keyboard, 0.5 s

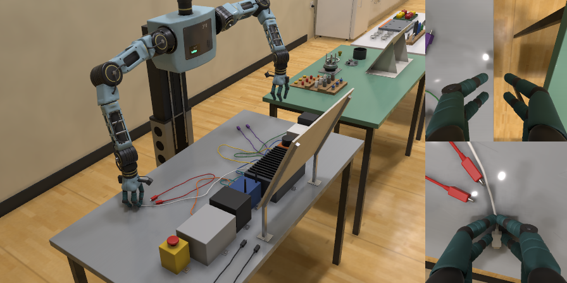R -367 1036 1368, 1 100 0, -27 0 -96, 0, tips 19 -5 132, 19 7 132, -19 15 131, -19 -13 131. L 307 930 2095, 0 100 0, 60 0 80, 25, tips 19 21 131, 19 -21 131, -19 -21 131, -19 21 131. Base. Camera 1051, -3 49 87, 100 6 0

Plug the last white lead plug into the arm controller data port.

R> d21 r83 w9 q14 thumb 0 2 -2 index 0 -2 -3 middle 0 -2 -3 ring 0 2 -2 L> s1
